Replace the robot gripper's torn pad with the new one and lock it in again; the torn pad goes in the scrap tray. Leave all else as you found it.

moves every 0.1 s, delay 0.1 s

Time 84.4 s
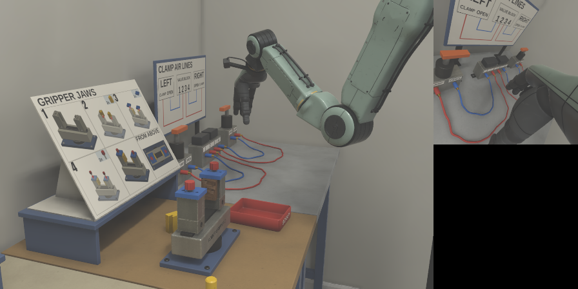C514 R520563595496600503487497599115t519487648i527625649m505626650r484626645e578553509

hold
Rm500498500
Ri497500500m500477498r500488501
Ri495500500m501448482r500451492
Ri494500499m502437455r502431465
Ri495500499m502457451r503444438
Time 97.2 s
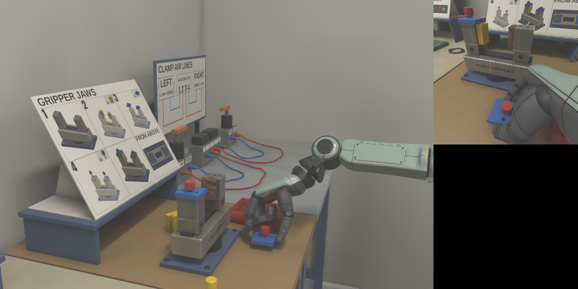C514 R529619491482583448405500533031t519522648i519589650m508554576r487552567e645560476

hold
hold
Rt499515498
hold
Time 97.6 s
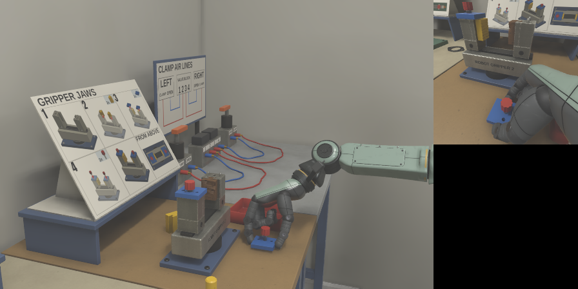C514 R529620491482584448406500533031t520522648i519589650m508554576r487552567e645560476

Rt499512499i502488498
R501501500t500504500i501496500
Rt500499500i500501500
hold
Rt500499500
R500500499t500499500i500501500
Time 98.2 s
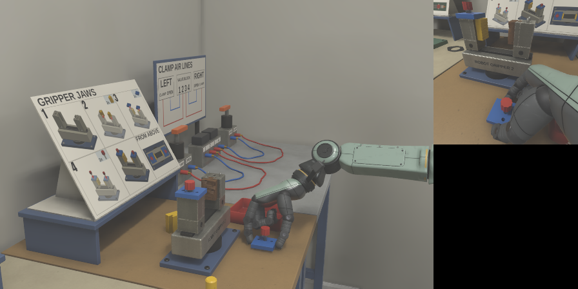C514 R529620491482584448406500533033t520520649i519591650m508554576r487552567e645560476

R500499499t500497500i500503500
R500497500t499493500i500508500m500499504r500498504
R500493500i500508500m500498508r500498506
R500485500t500497500i500504500m500498509r500499506
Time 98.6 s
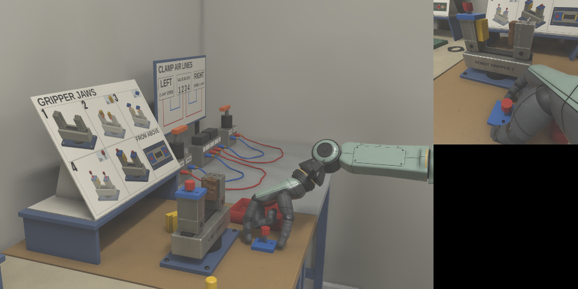C514 R529619491482584448406500533042t519514649i519598650m508553580r487550571e645560476

R500476500t500504500i500497500m500499509r500498509
R498465500t500507500m500500506
R494455500i500496500
R491450500t500501500i500499500
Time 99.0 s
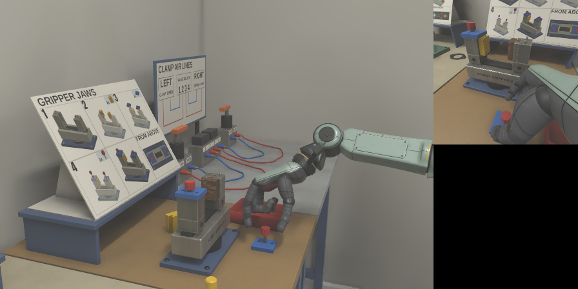C514 R528607491482584449406500533036t520518649i519596650m508552589r487548579e646560476

R489450499t500505499i500493499m500500499r500500499
R487450499t500500499i500498500m500500501r500500501
R486450500501500499500t500503500i500496500m500501500r499500500
R483451500506500498500t500499501i500501500m500500501r500500501
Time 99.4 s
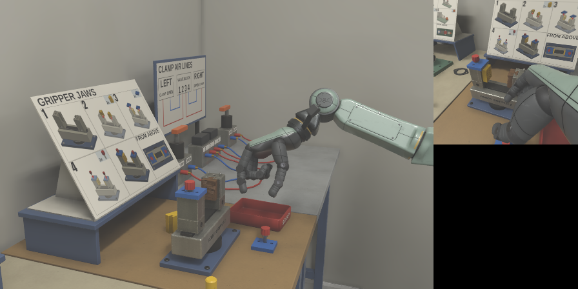C514 R523582491482584449406500534032t519521648i519591650m508552589r486548580e638561480

R479457500511499496500
R477473500517499493500t500499500i500501500
R476489500522500492500
R477499500524500491500
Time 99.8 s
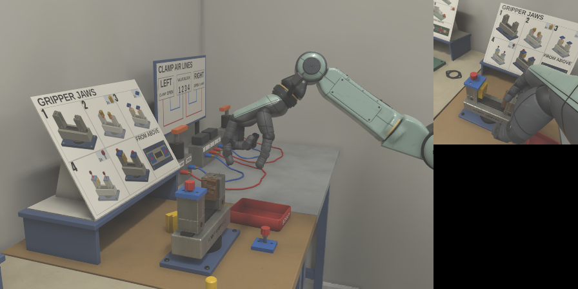C514 R514570492490595472406500533032t519521649i520592650m508552590r487548580e622559484

R478501500525500491500
R478502499525500492500
R478503499525499492500
R478504500525499491500
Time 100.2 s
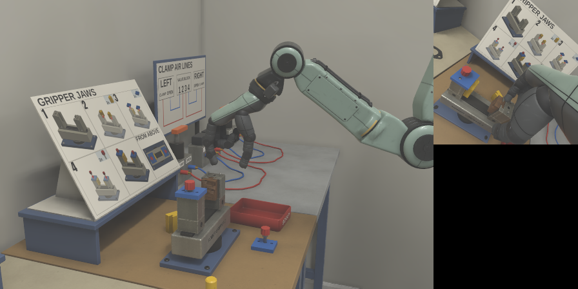C514 R506571494501600504406500534032t519521649i520592650m508552590r487548580e611557482

R478505500525500491500
R480507500523500492500
R483511500520499494500t500502500i500498500
R490519500513499496500t500505500i500495500
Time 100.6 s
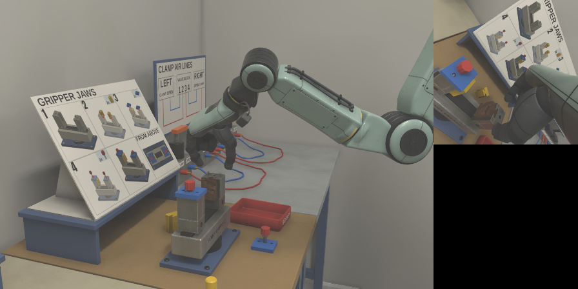C514 R497573495514591538406501534032t519521649i520592650m508552590r487548580e598553476

R496526500507500498500i500495500
R499527501t500504500i500495500
R500522501t500504500i500495500
R500513500i500495500
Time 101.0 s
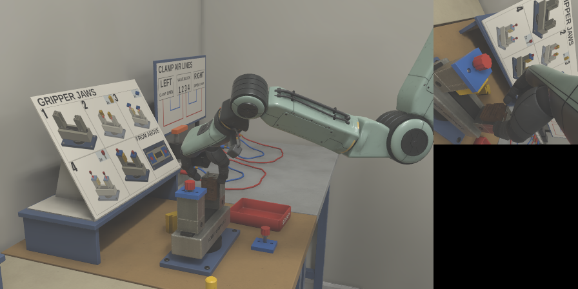C514 R495584496517586547406500534023t520527649i520585650m508552590r487548580e598553474

Rt500504500i500494500
Rt500504500i501494500
Rt500504500i500499500
Rt500504499i500495499m500500499r500500499
Rt501510498i502487497m500500497r500500497
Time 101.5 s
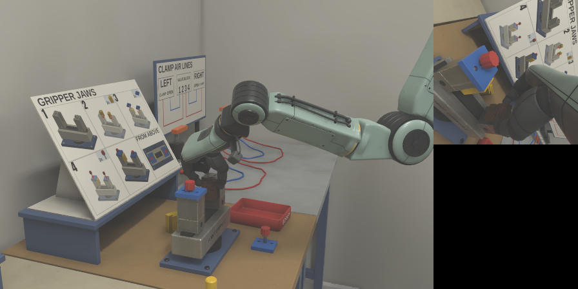C514 R495585496517587547406500533018t520530649i520582651m508552590r487548580e598553474

Rt501517495i503480494m500499496r500500496
Rt501518495i503480494m500500496r500500496
R500498500t502520495i503480494m500500496r500500496
R500488500m500500496r500500497
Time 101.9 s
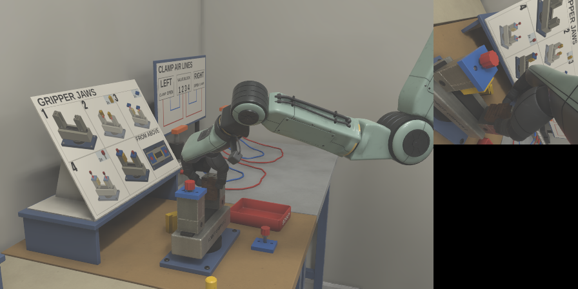C514 R495585496517587547406500533016t520530648i520580650m508552585r487548575e598553474

R500476500m500500496r500500497
R501468500m500500496r500501497
R501465500
R504469503500501500500m500500497r500501497
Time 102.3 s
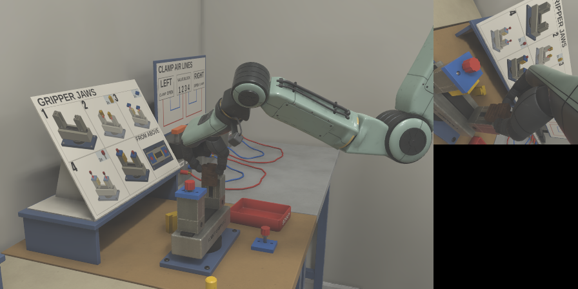C514 R495575496516587547406500533016t520531648i520580650m508552580r487549571e596552474

R509477509500502500500
R520491521500505499500m500501498r500501498
R531505530500508499500
R533520532501509500500m500502498r499502499
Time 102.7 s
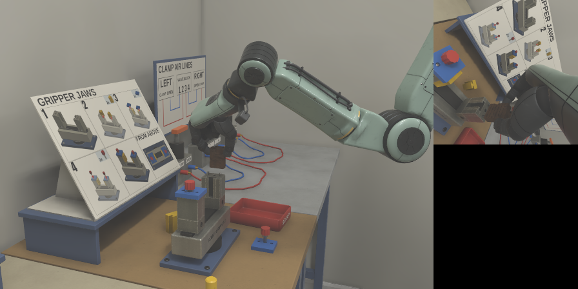C514 R501567502519587546408500538016t520531648i520580650m508553577r487550568e596552475

R530531530501508500500
R527537527500506499500
R526539525500505499500
R526539525501506500500
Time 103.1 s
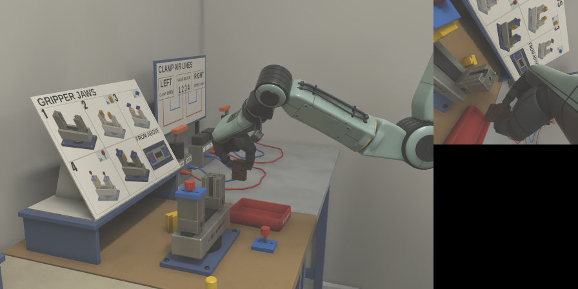C514 R516583516525587543413500549017t520531648i520580650m508554575r486552568e612558480

R526539525501506500500
R524538523500505500500
R521536519500504500500
R513533512
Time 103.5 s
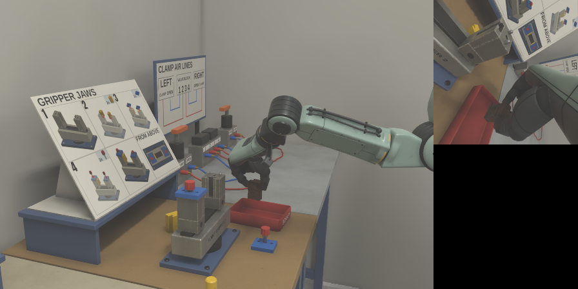C514 R526598525528587541417501555017t520531648i520580650m508554575r486552568e621559481

R506529506501501500500
R502525502
R501522500
R500513499
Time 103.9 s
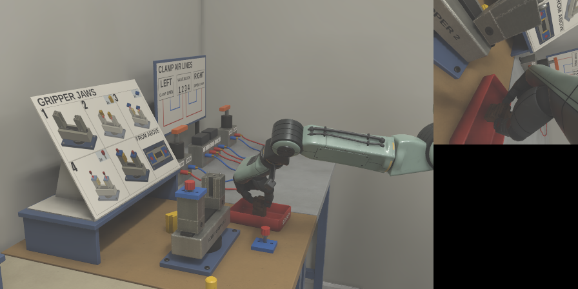C514 R529612528529586541418500557017t520531648i520580650m508554575r486552568e625560481

hold
hold
hold
Rt501510498i501490498
R500499500t501500500i500499500
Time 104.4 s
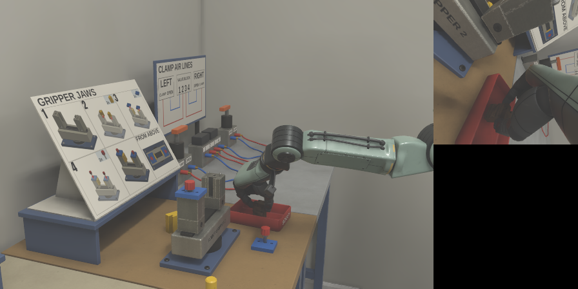C514 R528613528528586541418500557018t520530649i520580650m508554575r486552568e625560481

Rt500499500i500501500
hold
Rt499500500i500501500
R500499500t500499500
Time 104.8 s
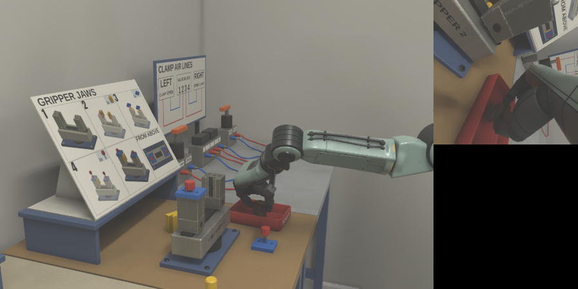C514 R528612528528586541418500557021t520528649i520582650m508554575r486552568e625560481

R500496500t500495500i500505500m500500501r500500501
R500492500t500495500i500506500m500499506r500498505
R500485500t500497500m500499507r500499506
R500476500499500501500m500500507r500499506
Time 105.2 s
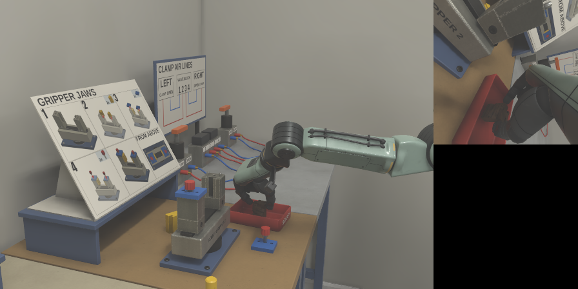C514 R529610528528586541418500557027t520524649i520587650m508553579r486551571e625560481

R498464500499501501500t500501500m500500507r501499506
R494454499499502501500m500499506r501498505
R488449497498502501500m500500503
R484449495498502501500m500500502r500499502
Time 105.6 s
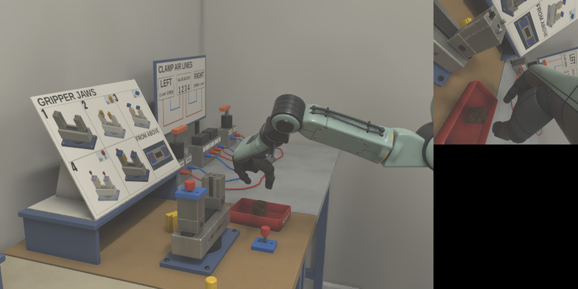C514 R527593527527588539418499558027t520525649i520588650m508553588r487549578e623560482

R480451495498502501500
R476453494497503501500
R469459492496505503500
R461468489495506504500
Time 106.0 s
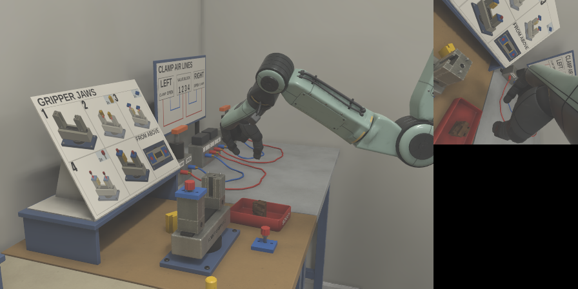C514 R515570524525591534421499562027t520525649i520588650m508553589r487548580e604555483

R455480487493506505500
R452490487493507506500
R452502487493507506500
R454513487493506507500
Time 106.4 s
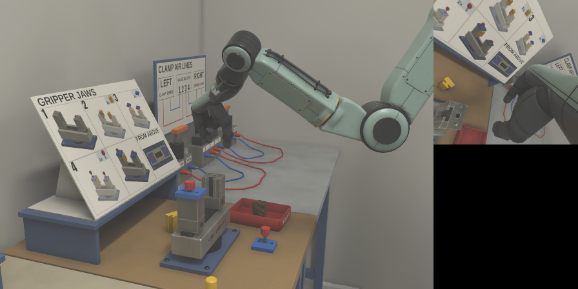C514 R497565518522595523427500569027t520525649i520588650m508553589r487548580e589549483

R459525488495505507500
R466536490496504505500
R475545492497503504500
R481549495498502504500
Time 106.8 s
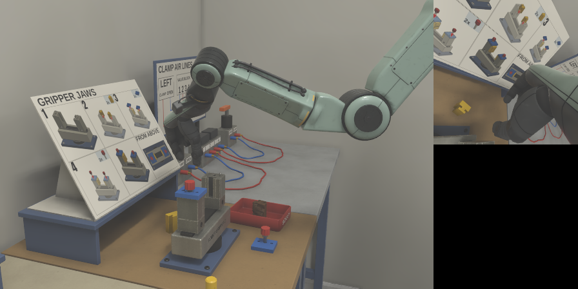C514 R479580513517598514433501575027t520525649i520588650m508553589r487548580e577541482

R485550496498501504500
R488548496498501503500
R491539497
R494527498500500502500
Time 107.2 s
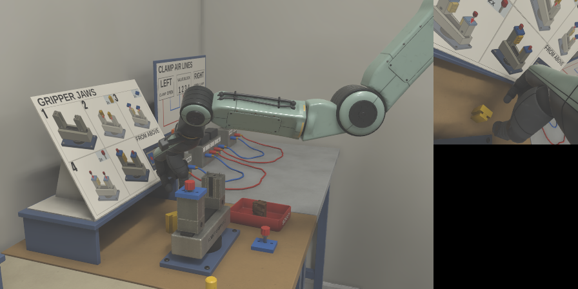C514 R473600511515598511435501576027t520525649i520588650m508553589r487548580e574539482

R497515499500500502500
hold
hold
hold
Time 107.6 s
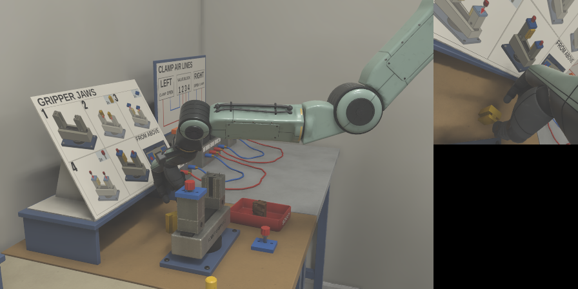C514 R472603511514598511435500576027t520525649i520588650m508553589r487548580e573538482

R499507500t500501500i500498500
R498513500500499500500
R499516500
R500517500t500502500i500497500
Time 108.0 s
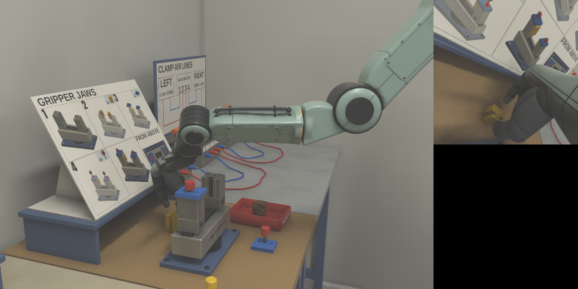C514 R472607511513598511434500575025t520525649i520587650m508553589r487548580e573538482

R501516501t500505500i500494500
R502513501i500493500
R501507500t499505500i500493500
R501502500t500504500i501493500
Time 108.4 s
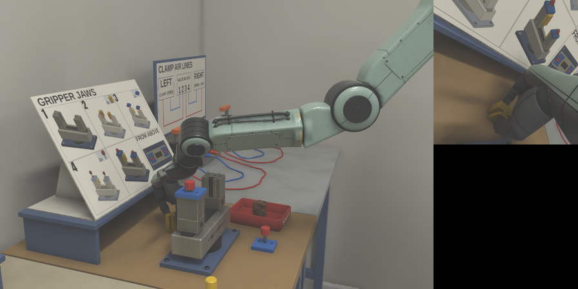C514 R472614511513598511434500575016t520531649i520579651m508553589r487548580e572537482

R500500500t500504500i501493500
Rt500504500i501493500
Rt500503499i500495498
Rt501510497i502489496m500500498r500501498
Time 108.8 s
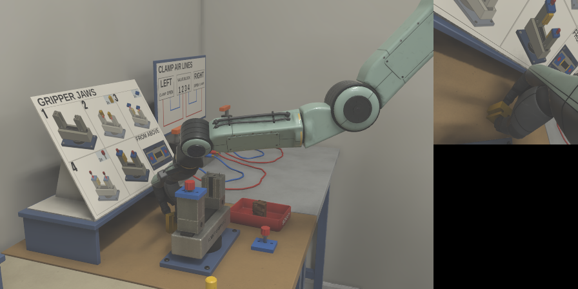C514 R472613511513598511434500575012t520533649i521575651m508553589r487548580e572537482

Rt502517495i503484494m500500496r500500496
Rt502519495i503483494
R500498500m500500496r500500497
R500488500500498500500m500500496r500500497
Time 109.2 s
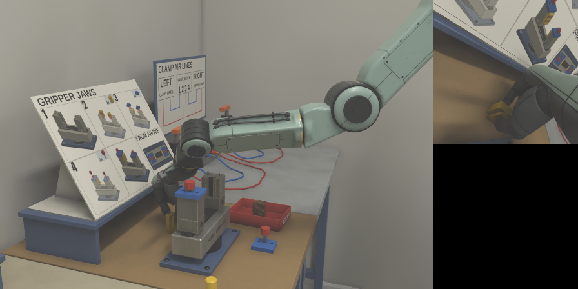C514 R472613511513598511434500575010t520534648i522574650m508553585r487548575e572537482

R501476500500496500500m500500496r500500497
R504466498500495500500m500500496r500501497
R506460495500494500500m500500496r500501497
R509456493500493500500
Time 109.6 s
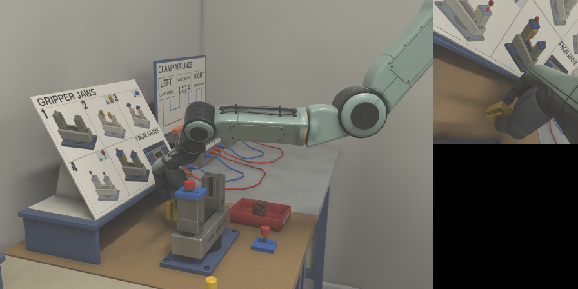C514 R474600510512599512429499570010t520534648i522574650m508553579r487549571e578542482

R512454491500491499500m500500497r500501497
R515452489500490499500
R517451487500488499500
R521455483500484499500m500501499r500502498
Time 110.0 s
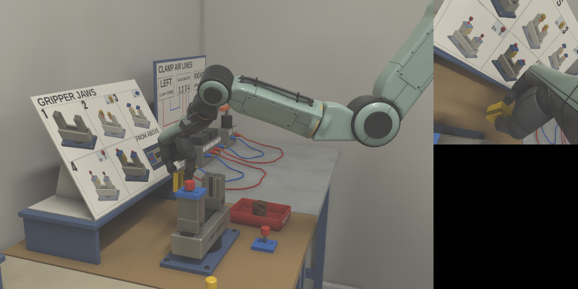C514 R480579505509599514419499558010t520534648i522573650m508553576r487550569e584546481

R525462480500480499500
R530471477500476499500
R534480474499472499500
R537489472499469498500
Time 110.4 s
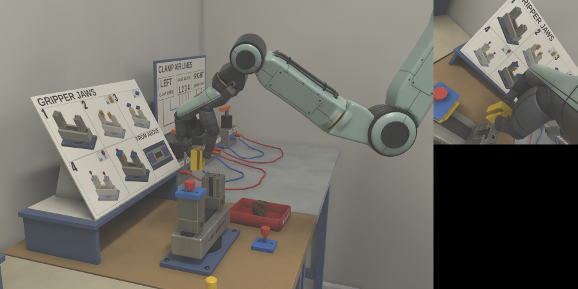C514 R490566497504598517405499532011t520534648i522573650m508554576r487552567e592550481

R538496472500468498500
R537502472500468499500
R538510471499468499500
R537519472499470499500
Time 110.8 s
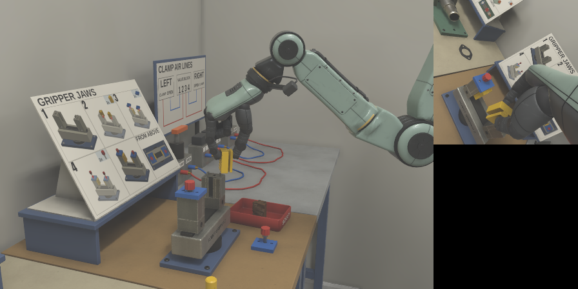C514 R507565485496598518401499484011t520534648i522573650m508554576r487552567e606556481

R533530475499473499500
R528539479499478499500
R522547484499484499500
R517551487499489499500
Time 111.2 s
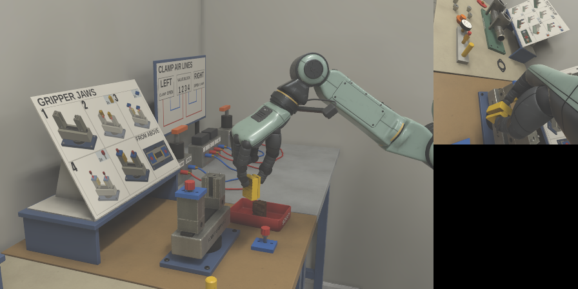C514 R521582474490598516415500447011t520534648i522573650m508554576r487552567e627560481

R515552489499491499500
R513548490499492500500
R510541492499494500500
R507532495500496500500
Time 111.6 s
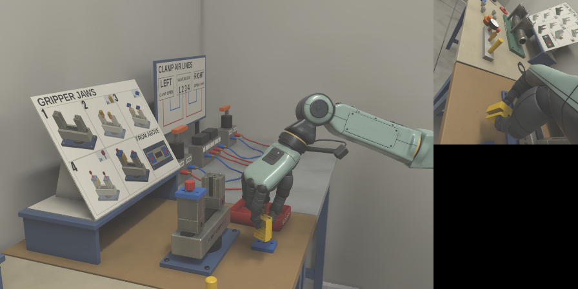C514 R526600470490598514422501438011t520534648i522573650m508554576r487552567e636561480

R504524497
R502519499499499501500
R501517499
R501514500500500500500
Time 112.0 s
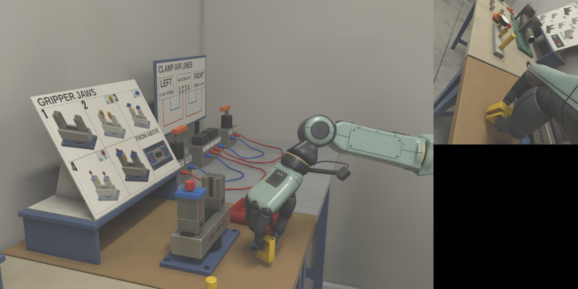C514 R528611469489599513423500436011t520534648i522573650m508554576r487552567e639561480

R500507500t503518495i502484495
R500502500
hold
hold
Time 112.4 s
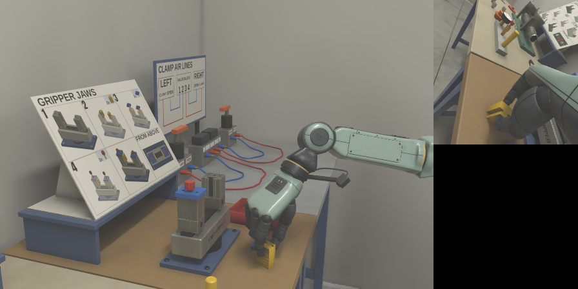C514 R528614469489598513423500436011t520534648i521574650m508554576r487552567e640561480

R500499500t502511497i502490497
Rt500502500i500498500
R500499500t500499500i500501500
hold
R500499500t500499500
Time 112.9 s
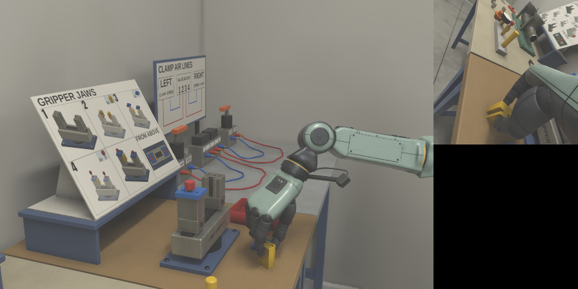C514 R528613469489598513423500436013t520533649i521575651m508554576r487552567e640561480

R500499500i500501500
R500496500t500496500i499504500
R500493500t500492500i499510500m500500502r500498505
R500486500500501500500t500490500i499511500m500498508r500496508
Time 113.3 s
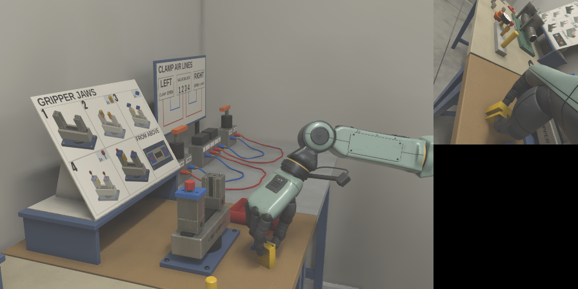C514 R528612469489598513423500436016t520531649i521577650m508554576r487552567e640561480

R500479500501503500500t500490500i499511500m500500507r500497508
R500473499502509501500t500494500i500507500m499500507r500499507
R500472498503516501500t500498500m499500507
R499483498505522501500r500500503
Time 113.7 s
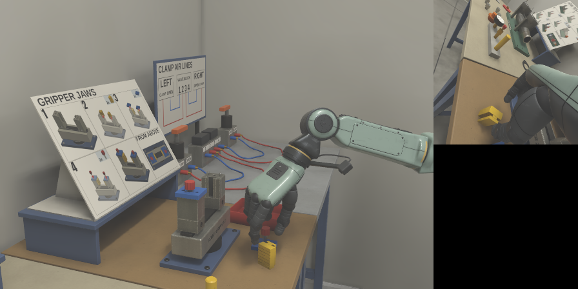C514 R528602469489598516417500444034t520519649i520591650m508553585r487548578e641561480

R498496498506525501500m500500502
R498502498506526502500m500500501
R498502498506526502500
R498502498506526501500
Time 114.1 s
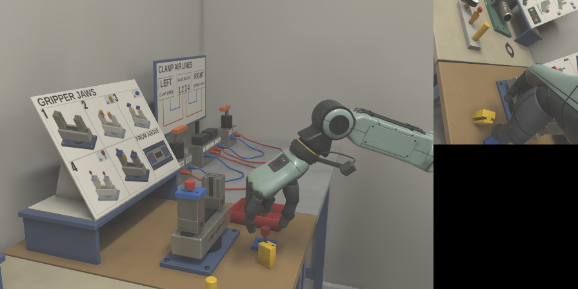C514 R527600469496596527402502479034t520519649i520592650m508553589r487548579e640561481

R497502498507527500500
R497502498507528499500
R497502498507529499500
R497503498507529498500
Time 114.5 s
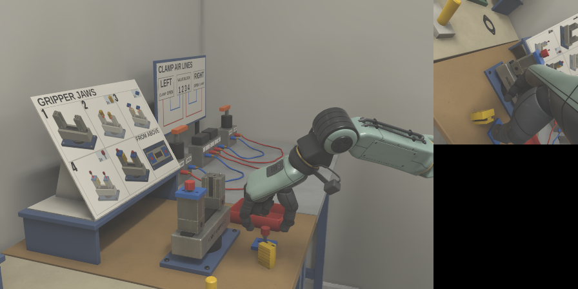C514 R527600468509593535402501521034t520519649i520592650m508553589r487548579e629560477

R497503498506529497500
R496502499506528496500
R496502500505527496500
R497503500504522496500
